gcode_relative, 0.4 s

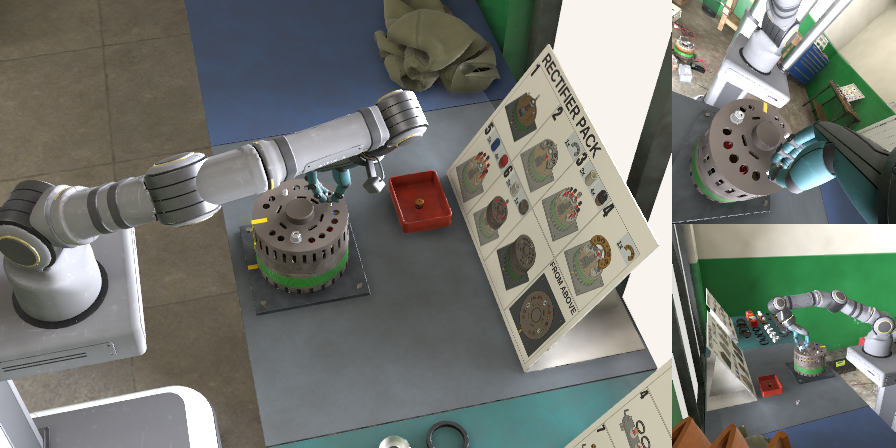R 496 7 142, 0 0 -100, -83 56 0, 6, tips 13 30 104, 20 47 105, 6 50 105. Base. Camera 315 -1001 1279, 12 64 -76, 98 -21 -2

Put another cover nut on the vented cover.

G91 G1 X0.0 Y0.1 Z-4.5 A0.0 B0.0 C0.0 S0.0
